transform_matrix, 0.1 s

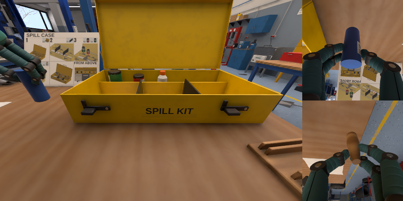R 275 259 1023, -9 37 -93, -97 -25 0, 6, tips 0 -13 144, 12 18 146, -12 2 144. L 475 347 982, 42 2 -91, -5 100 0, 30, tips 0 23 145, 12 -24 146, -12 -24 146. Base. Head 0 30. Camera 198 0 1066, 87 0 -50, 0 -100 0
right matrix: 0.234 -0.968 -0.090 0.275 -0.896 -0.251 0.366 0.259 -0.377 -0.005 -0.926 1.023; gripper: 0.006; thumb: 0.000 -0.013 0.144; index: 0.012 0.018 0.146; middle: -0.012 0.002 0.144
left matrix: -0.905 -0.055 0.422 0.475 -0.049 0.999 0.024 0.347 -0.423 0.001 -0.906 0.982; gripper: 0.030; thumb: 0.000 0.023 0.145; index: 0.012 -0.024 0.146; middle: -0.012 -0.024 0.146
base: 0.000 0.000 0.000
head: 0.000 0.523

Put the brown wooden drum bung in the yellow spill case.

right matrix: 0.147 -0.987 -0.059 0.285 -0.915 -0.158 0.372 0.242 -0.376 0.000 -0.926 1.048; gripper: 0.000; thumb: 0.000 -0.004 0.141; index: 0.012 0.006 0.142; middle: -0.012 0.001 0.144
left matrix: -0.905 -0.056 0.421 0.476 -0.050 0.998 0.025 0.348 -0.421 0.002 -0.907 1.009; gripper: 0.015; thumb: 0.000 0.009 0.140; index: 0.012 -0.014 0.143; middle: -0.012 -0.012 0.143
